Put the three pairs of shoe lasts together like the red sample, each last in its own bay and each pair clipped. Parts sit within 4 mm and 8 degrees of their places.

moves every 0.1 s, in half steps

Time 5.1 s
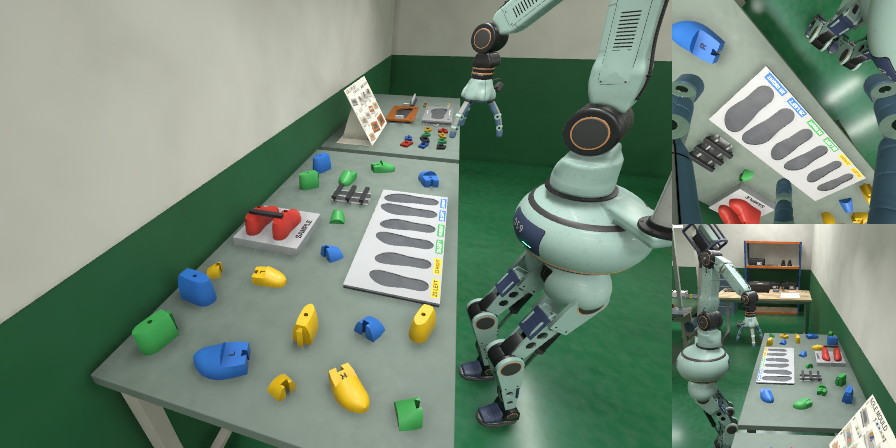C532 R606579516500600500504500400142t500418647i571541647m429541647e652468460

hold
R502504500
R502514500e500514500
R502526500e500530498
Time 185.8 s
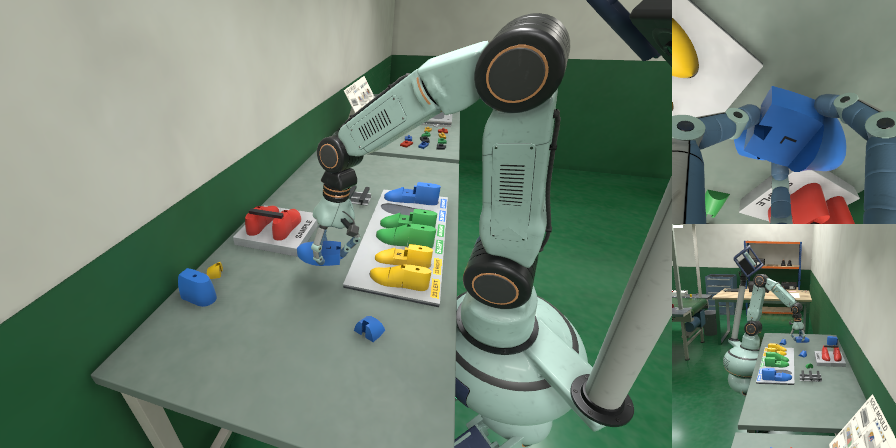C532 R499622419489599500401489508059t500469645i537517646m463517646e563514374

R567484595502508498500
R567484597502508500500i481497496
R569484596502508500500
R569486596502508498500
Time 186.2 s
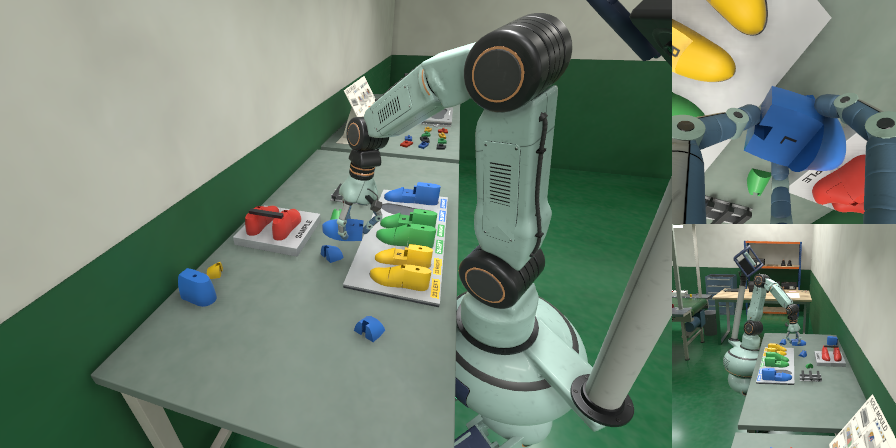C532 R513619440489599500402489514059t500469645i537517646m462517646e561515376

R569488596502506498500
R569492598502506500500m519497496
R569494598502508500500
R571496596502508498500
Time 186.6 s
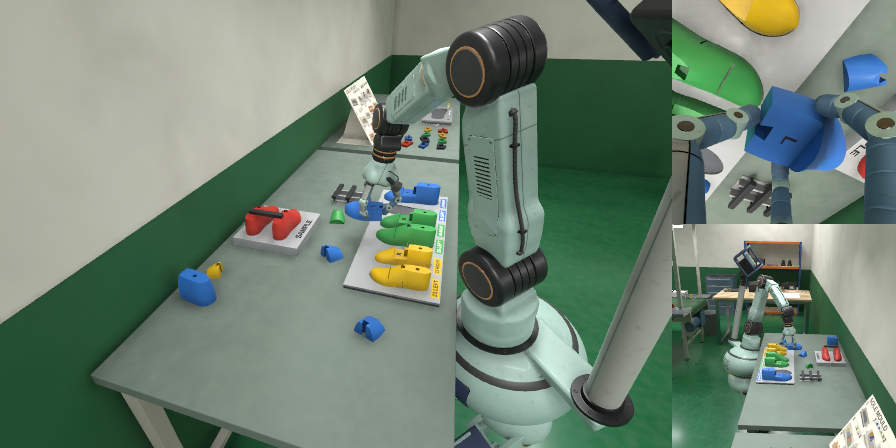C532 R528617461489599501402489519059t500469644i537517646m463517646e558515385

R571498596502508498500
R571496596502508500500
R569494596502508500500
R571494598502508500500
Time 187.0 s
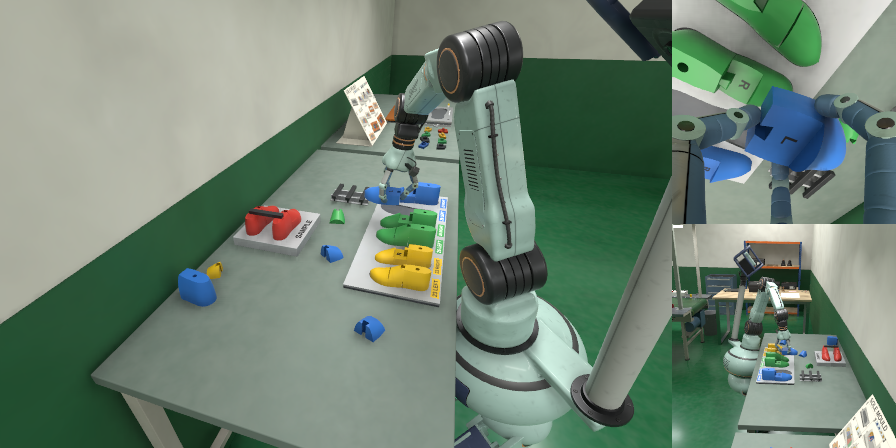C532 R544616482488599501404488524059t500469644i537517646m463517646e558518400

R567498595502506500500
R560500585502506500500
R552508572502506498500
R539526553
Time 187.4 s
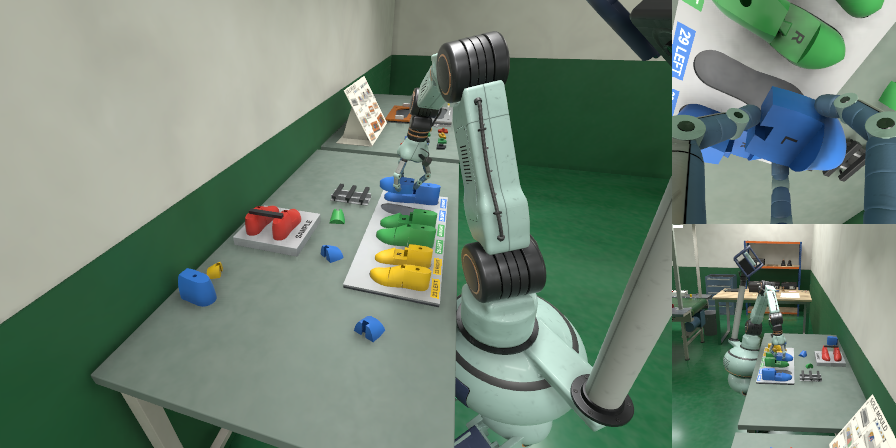C532 R557618499489599502405489528059t500469644i537517646m463517646e561522416

R523546532502502500500
R509566515
R501578506
R498564500
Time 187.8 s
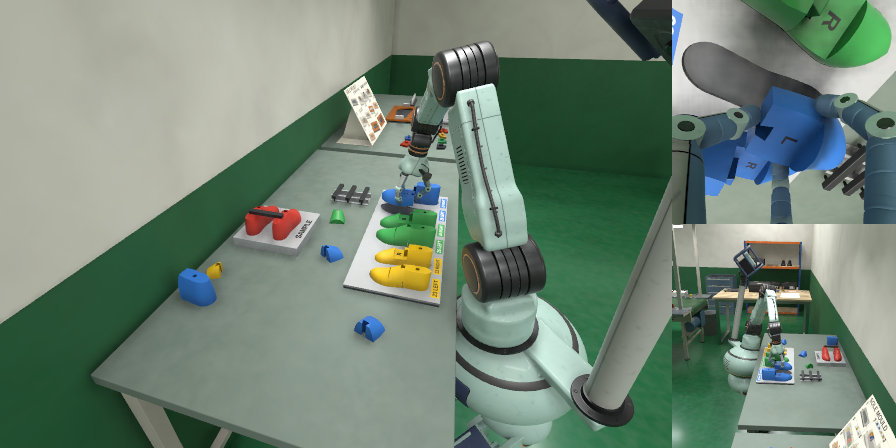C532 R558632502489599502405488529059t500469644i537517646m463517646e562526425

R500542498
R502518500
Ri481498496m519498496
R500500500
hold
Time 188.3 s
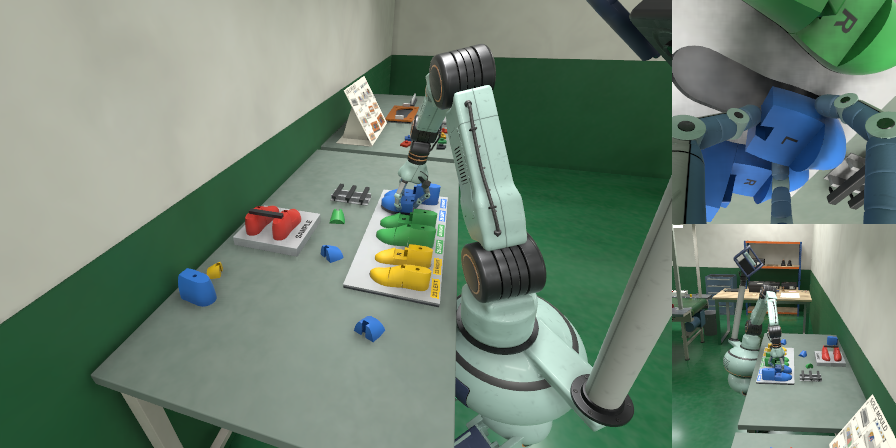C532 R558636502489599503405488529059t500470644i537517646m463517646e561527427

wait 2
R500500498
R502502498500502502500
R502504498
R502506500i480498496
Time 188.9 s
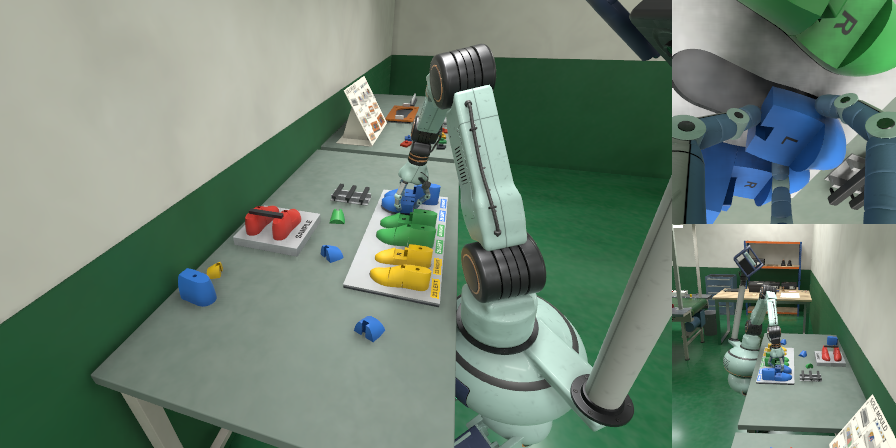C532 R559637501488599503405488530059t500470644i537517646m463517646e561527427

R500508500
R500510500m520497496
R500508500i480497495
R500506500
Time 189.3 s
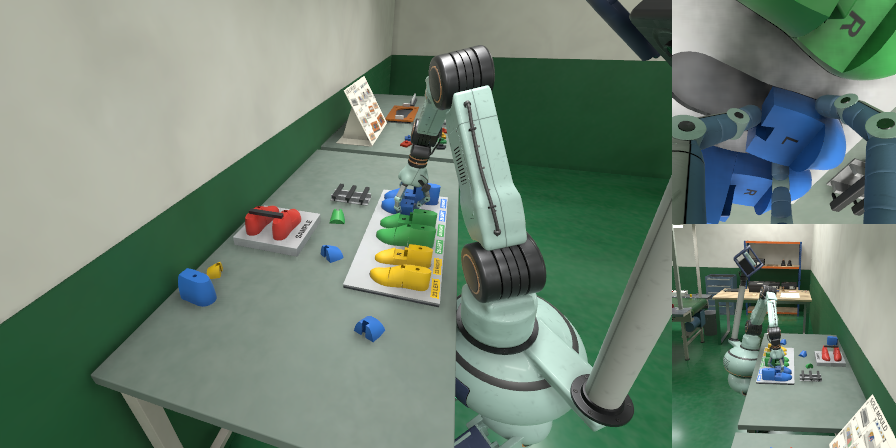C532 R559639501488599503405488530059t500470644i537518646m463517646e561528428

R500506500
hold
R498502500
hold
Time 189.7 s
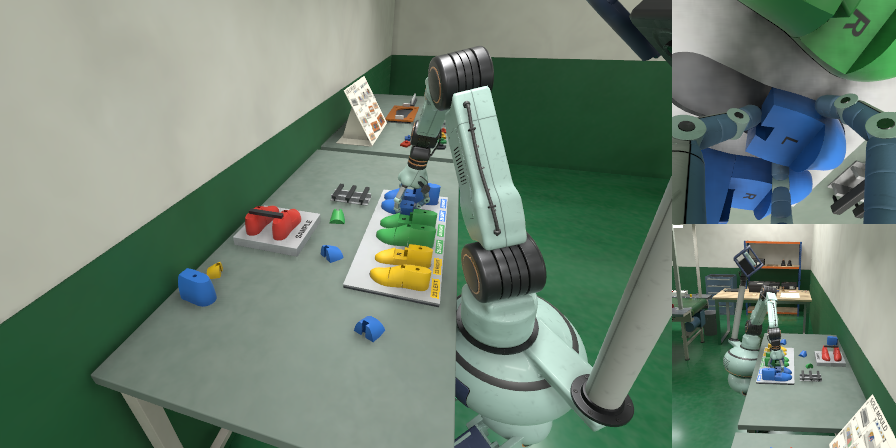C532 R559640502488599503405488530059t500470644i537518646m462517646e561528429

Rm520498495
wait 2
Rt500501500i490498498m510498498
Rt500499500i499500500m500500501
Rt500498500i502501500m498501500
Rt500495500i503502500m497502500
Rt500486501i508507500m492507500
Rt500485502i508508500m492509500
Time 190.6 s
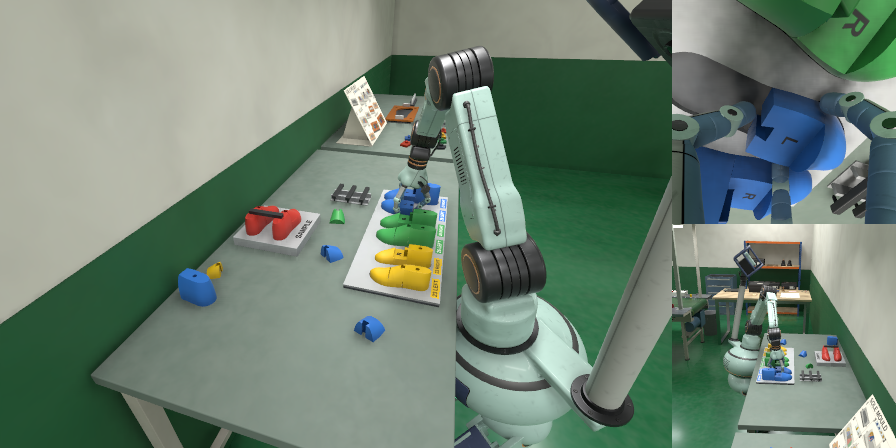C532 R558640501488599503405488530074t500460645i543521646m457521647e561528429

Rt500488501i503505500m497506500
Rt500494501i499502500m501502500
Rm503500500
Rt500498500
R500494500t500499500
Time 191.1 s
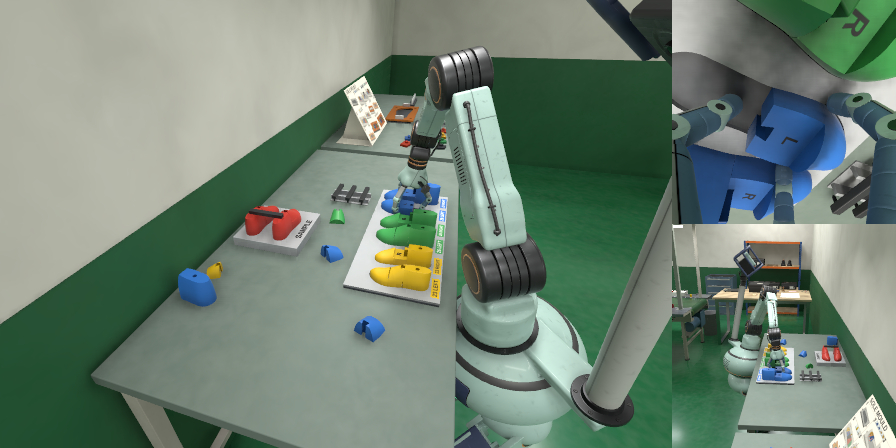C532 R558640502488599503405488530083t500451646i544525646m456525647e561528429

R502480500
R500458500
R498434500
R496428498498504500500i499499500m501499500
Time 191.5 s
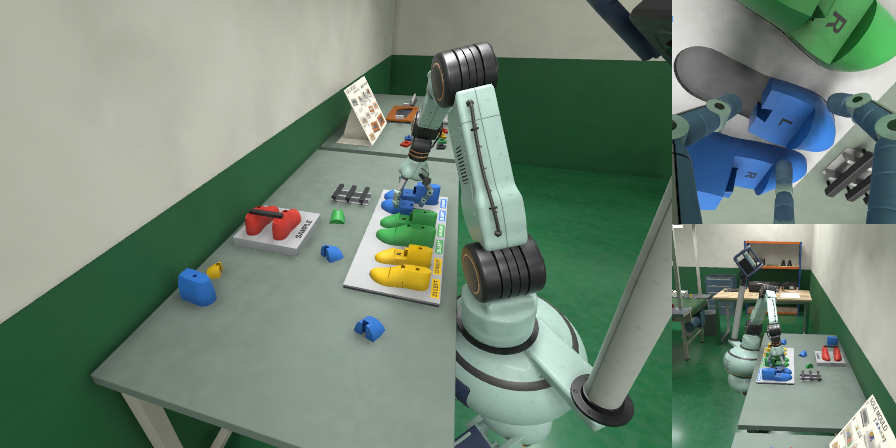C532 R558631502488599503405487530083t500451646i543525647m457525647e562526425

R488436497496508500500
R469456495494520499500t500502500i497498500m503498500
R445480489488534497500t500507499i492495499m508495499
R422498483484550495500t500501500i498499500m501499500
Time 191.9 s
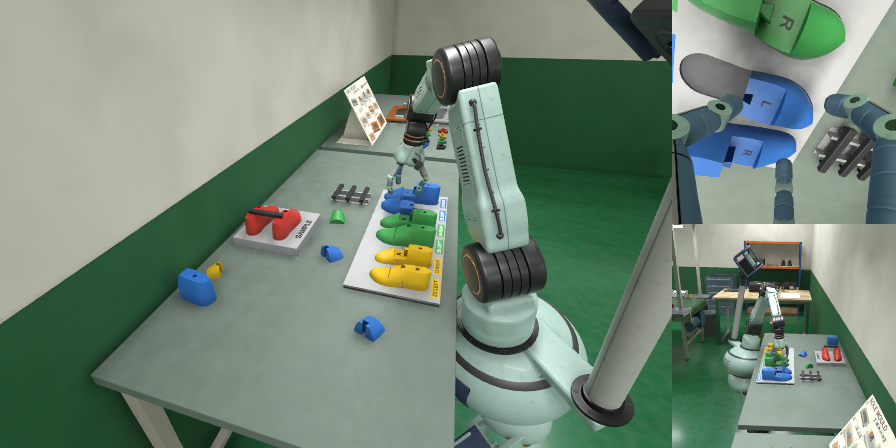C532 R551621500489599500411490545077t500453646i540523646m460523646e559524421

R404510480479562494500t500506499i493496499m507496499
R394514477477570492500t500503501i498499501m502499501
R392516477477572490500t500504500i494497500m506497500
R392516477479572488500t500502501i499500501m501500501
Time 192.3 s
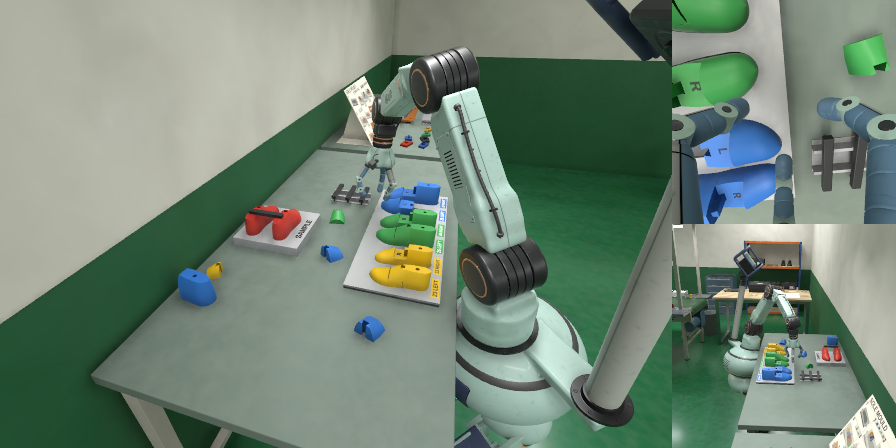C532 R529624495493599488444506583066t500458646i535520646m465520647e550529424

R390516478481572486500t500504500i495497499m505497499
R396518479482568483500t500501500i501501500m499500500
R406522480484562483500
R428524484487546487500
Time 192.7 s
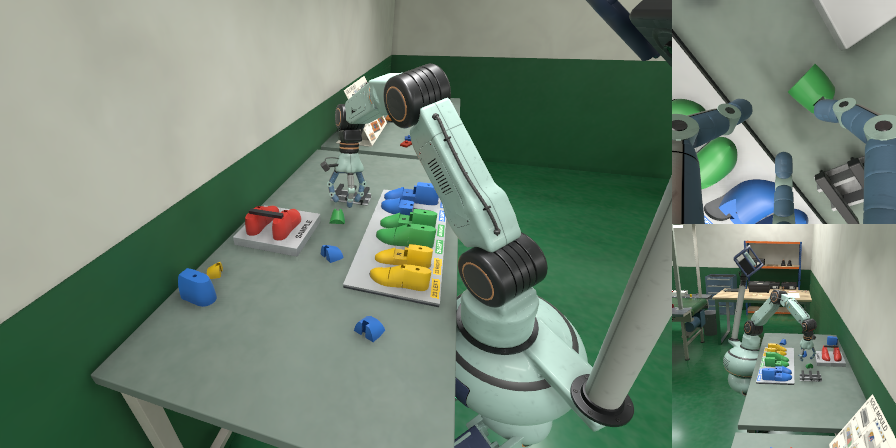C532 R506628490498597478493522597063t500460646i534520646m466519646e540537429

R455522490491530493500
R478516496496516498500m499501500
hold
hold
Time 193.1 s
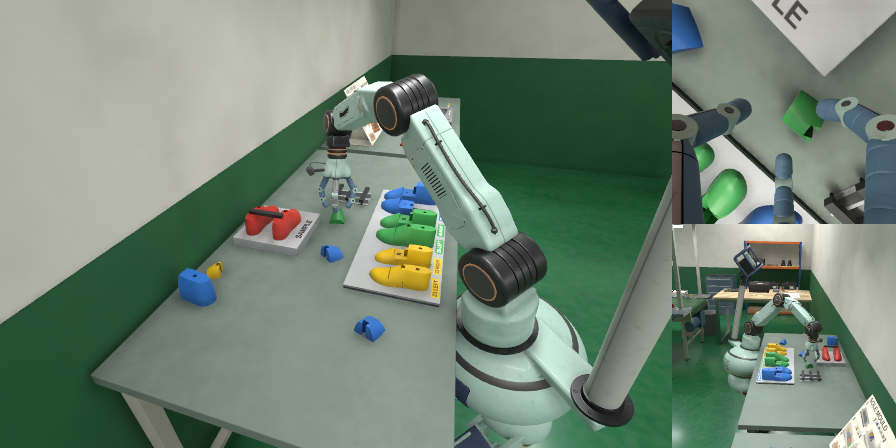C532 R500631489498597474508526596065t500459646i535520646m465520646e536541431

R502500500500500500500
hold
hold
R500510500
R500524500
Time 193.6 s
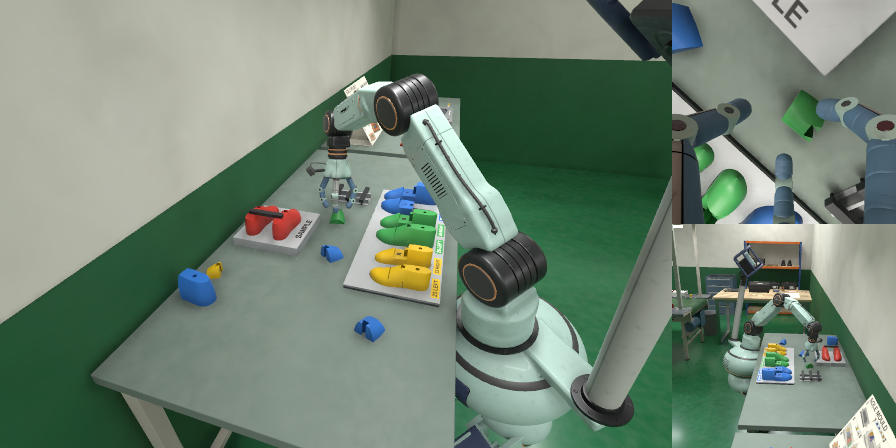C532 R500632489498597474508526596065t500459646i535520646m465520646e536541431

R500540502
R500548502
R502540500
R502528498502502500500
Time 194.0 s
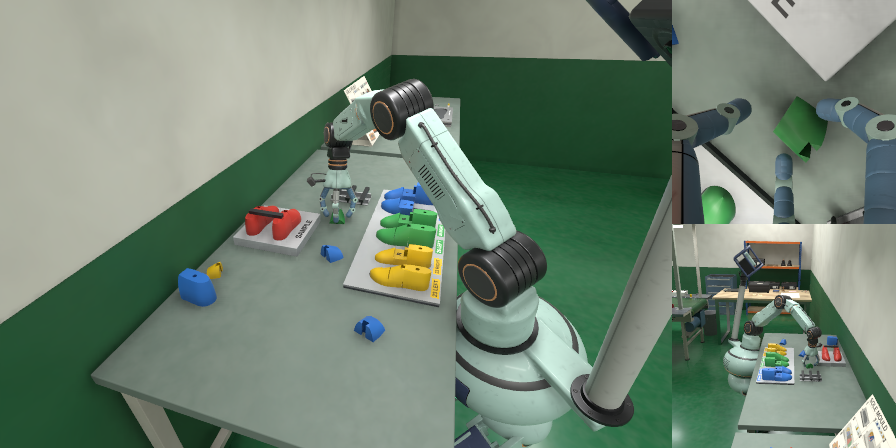C532 R500641489498596474508526596065t500459646i535520646m465520646e535544434

R500514500
hold
hold
Rt500505500i495497500m505497500
Rt500512500i490494500m510494500
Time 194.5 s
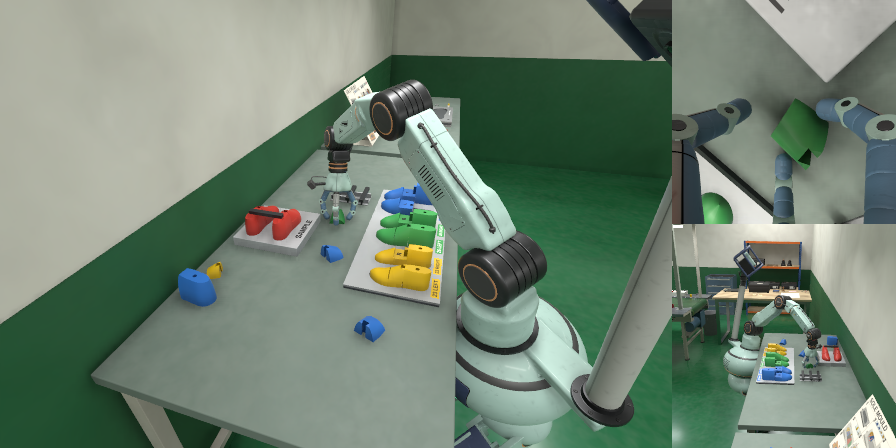C532 R500642489498597475509525596063t500460646i534520646m465520646e535544434

Ri490494500m510494500
Rt500512500i490494500m510494500
Rt500512500i501501500m499502500
Rt500511500
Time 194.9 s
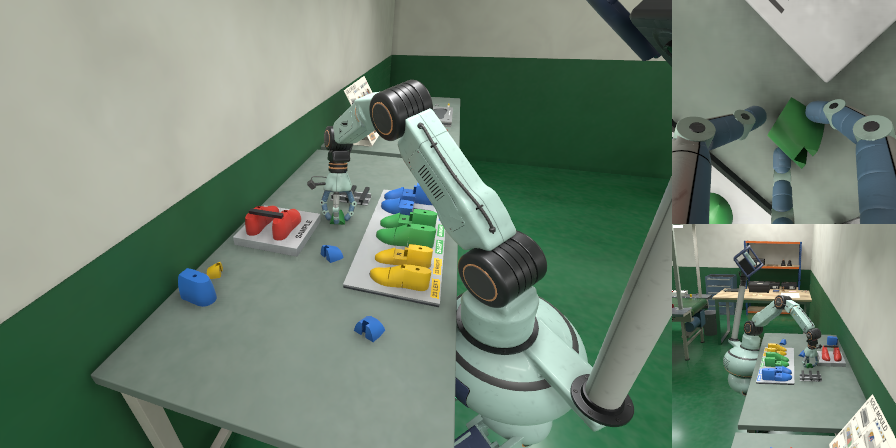C532 R500642489498597475509525596043t500476647i528514647m471514647e535544434

Rt500499499i493498498m507498498
Rt500500498i487494496m514493496
Rt500504496i482490493m519490493
Ri482492493
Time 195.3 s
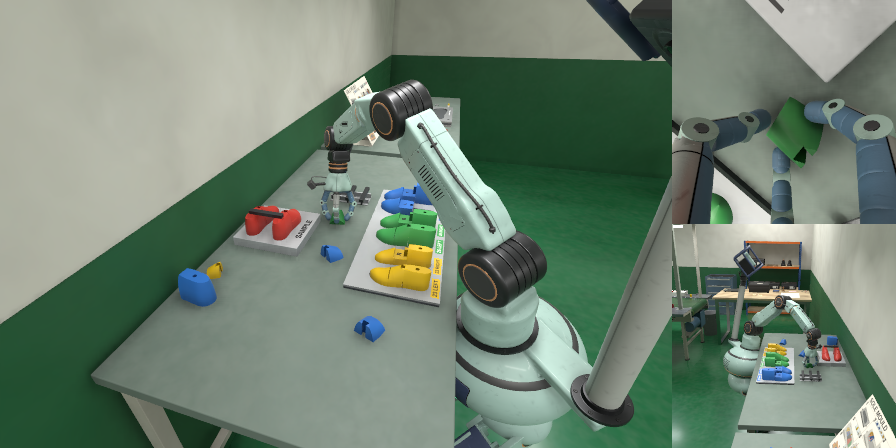C532 R500643489498597475509526596038t500480644i528512646m472512646e535544434

hold
hold
hold
hold
R500486500
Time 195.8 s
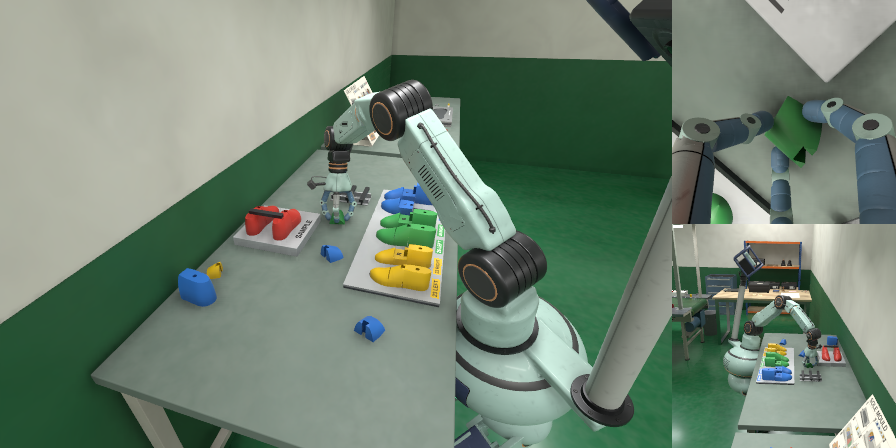C532 R500642489498597474509526596036t500481644i528511646m473511646e535544434

R502472500
R510458497502508498500t500503499m518495494
R520448496502520498500
R539454493504538496500
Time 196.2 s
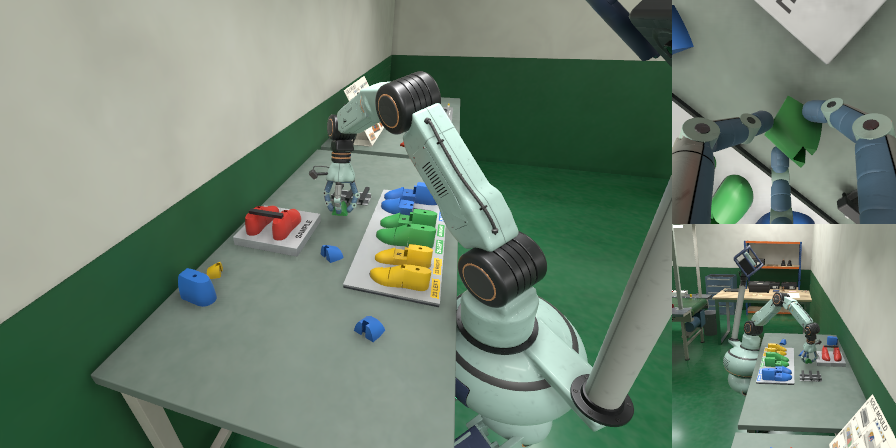C532 R503633488496597476520524595036t500481644i528511646m473511646e537540430

R557466489507556491500
R571472488509572489500i481496494
R581474485509580491500
R585474485507582493500
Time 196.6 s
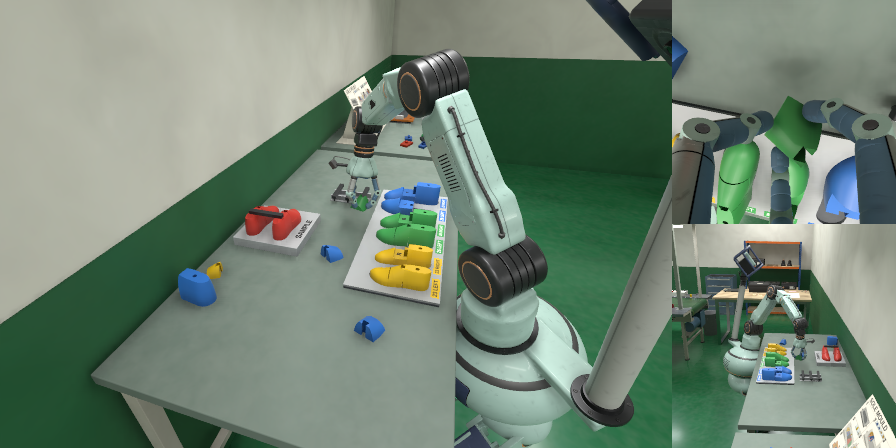C532 R520627486492599486569516571036t500481644i528511646m473511646e546529421

R585474483506582495500
R585476483506584497500
R585476483504584500500
R585478483502582502500m518496494
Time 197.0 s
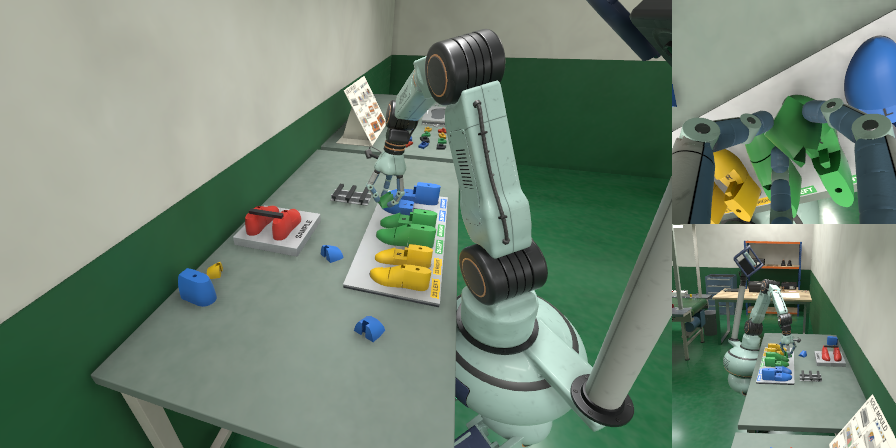C532 R539621482486599497598515516036t500481644i527511646m473511646e555520409

R579484485502578504500
R563496488500564504500
R547508490500548502500
R530520495500530500500
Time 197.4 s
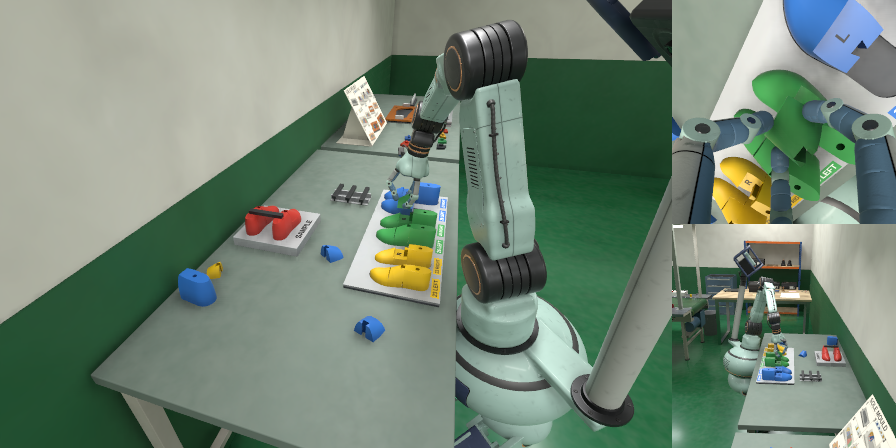C532 R552622480483598505594518472036t500481644i527511646m473511646e560517401

R512524497500512500500
R504516500500504500500
hold
hold
hold
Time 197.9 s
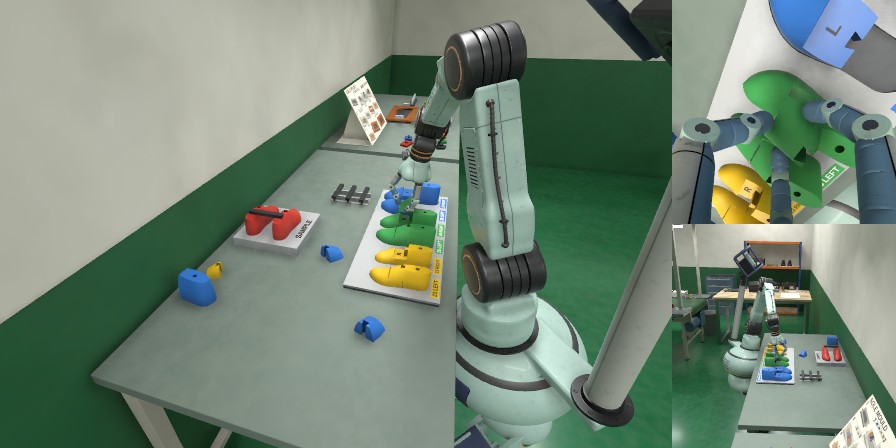C532 R553624480483598505593518469036t500481644i527511646m473511646e560517402

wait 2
R500502500
R500502500500498500500m519497494
R500504500502496500500
R502504500
